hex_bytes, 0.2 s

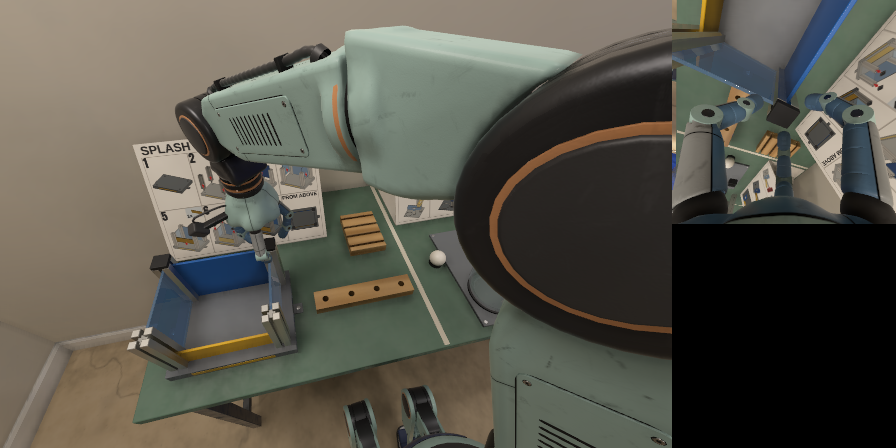R -139 399 310, 1 100 4, -19 -4 98, 55, tips 0 -35 147, 31 18 146, -31 18 146. Base. Head -12 48. Camera 574, 0 74 67, 100 0 0

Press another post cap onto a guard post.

7E88117478008007E49E0800800800800800800800800800800800800800800
